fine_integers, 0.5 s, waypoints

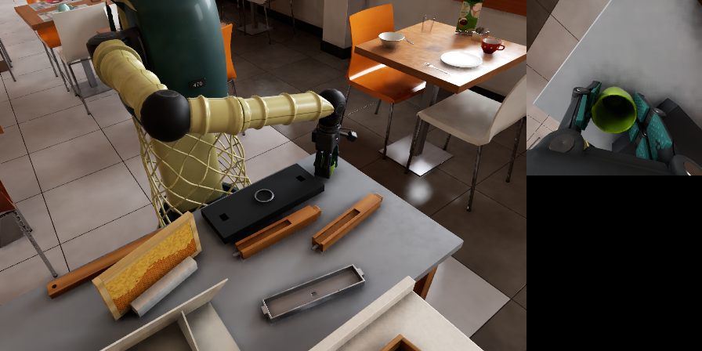R 602 249 30, 0 0 -100, 50 -86 0, 54. Base. Camera 1356 -397 810, -68 37 -64, 51 86 -5
60200,24868,3007,-30318,-8188,-16,5385,0,0,0

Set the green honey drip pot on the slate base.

60079,24008,9654,-30380,-7928,3,3490,24,0,0
